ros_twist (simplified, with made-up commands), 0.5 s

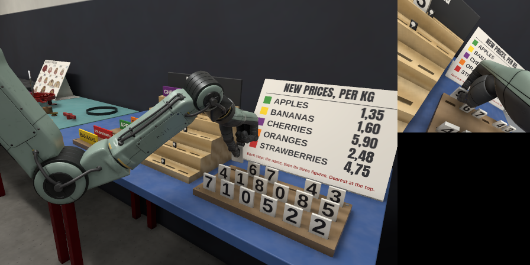R 696 -129 88, 25 5 -97, 95 18 26, 0, tips 19 46 149, 22 66 150, 8 52 84, -13 48 75. Base. Camera 189 -633 369, 56 77 -31, 81 -58 2

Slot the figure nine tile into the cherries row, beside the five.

twist: {linear: {x: 0.020, y: 0.089, z: 0.200}, angular: {x: 0.00, y: 0.01, z: -0.02}}
gripper: {position: 0.000}
thumb: {thumb_x: 0.000, thumb_y: 0.000, thumb_z: 0.000}
index: {index_x: 0.000, index_y: 0.000, index_z: 0.000}
middle: {middle_x: 0.000, middle_y: 0.002, middle_z: -0.005}
ring: {ring_x: 0.000, ring_y: 0.002, ring_z: -0.002}
cmd_vel: {linear: {x: 0.000, y: 0.000}, angular: {z: 0.000}}
